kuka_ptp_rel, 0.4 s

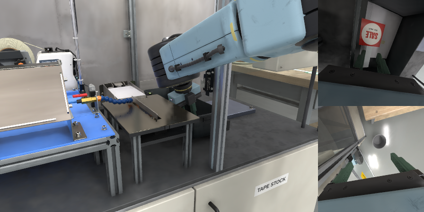R joints 2 95 16 94 96 -108 6, 330 -559 353, 0 0 -100, 0 -100 0, 110. L joints 70 5 -81 44 82 -67 37, 585 19 64, 7 -29 -95, 1 -96 29, 32. Torso joints 274. Camera -112 495 402, 85 -42 -33, -45 -89 -1

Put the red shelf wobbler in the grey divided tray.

L: PTP_REL {A1 3.39, A2 2.73, A3 1.55, A4 6.50, A5 0.04, A6 -4.53, A7 4.08}
